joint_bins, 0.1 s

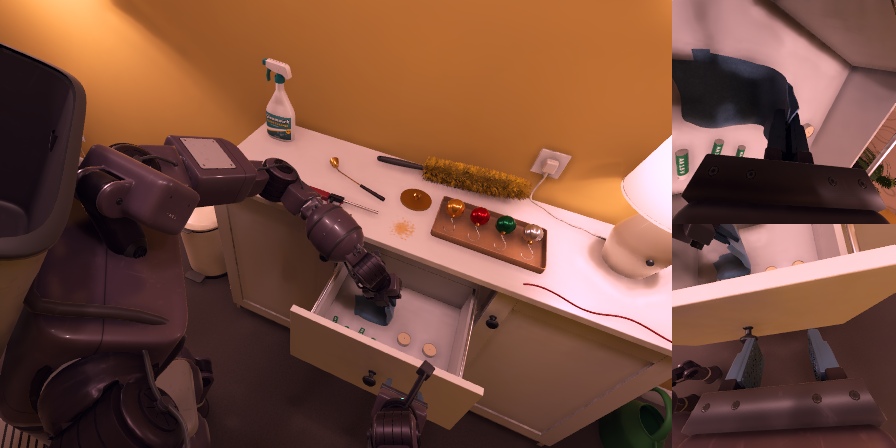R joints 62 80 -53 120 -134 30 -153, 661 -222 170, 51 49 -71, 71 -71 1, 56. L joints 90 41 -74 85 -142 61 -44, 791 46 88, 50 -9 -86, 73 -49 47, 3. Torso joints 92. Camera 360 -423 972, 31 64 -71, 93 -36 8

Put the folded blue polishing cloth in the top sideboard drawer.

128 128 128 128 128 128 128 151 128 121 128 114 126 119 126 0 128
